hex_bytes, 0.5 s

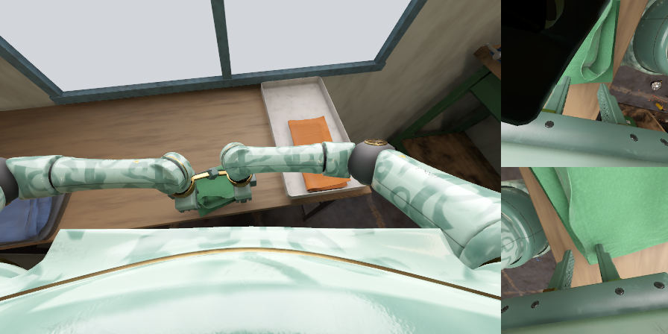R -27 607 193, 2 100 -9, -18 9 98, 34. L -176 582 167, 0 100 0, 18 0 -98, 43. Base. Head 0 64. Camera 1405, 0 90 44, 100 0 0

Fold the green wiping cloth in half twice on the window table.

800800800800800800B088278137E987181274F8EB800800800800800
